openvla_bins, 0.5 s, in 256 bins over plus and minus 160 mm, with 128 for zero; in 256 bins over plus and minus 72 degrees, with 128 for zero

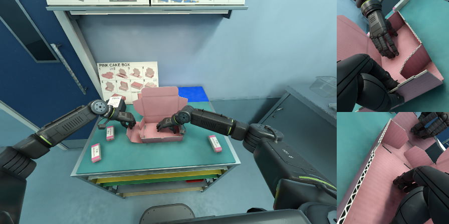R -13 117 676, -2 63 77, -99 -14 9, 81, tips 13 -12 102, 18 89 104, 3 89 105, -10 90 102, -24 88 86. L -209 87 629, 4 67 74, -97 21 -15, 0, tips 13 -28 105, 17 -37 104, 3 -41 104, -10 -43 102, -23 -43 92. Base. Head -5 46. Camera 1452, 0 -69 -72

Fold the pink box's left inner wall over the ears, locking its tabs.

128 128 128 128 128 128 247 128 128 128 128 128 128 128 129 128 128 128 128 128 128 128 161 117 120 120 107 148 1 126 128 128 128 129 127 128 131 125 128 128 128 127 126 130 128 128 128 128 128
